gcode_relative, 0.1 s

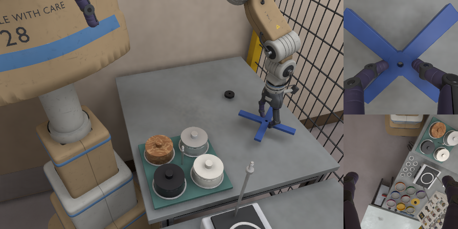R 282 -35 573, 0 0 -100, 0 100 0, 126, tips 0 -74 146, 0 74 147. L 342 581 61, 3 7 -100, 91 -42 0, 34, tips 0 25 146, 0 -26 147. Base. Camera 660 -111 740, -57 45 -69, 63 78 -1

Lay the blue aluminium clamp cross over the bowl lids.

T2 G91 G1 X-0.9 Y-5.5 Z10.9 A0.0 B0.0 C0.0 S19.1
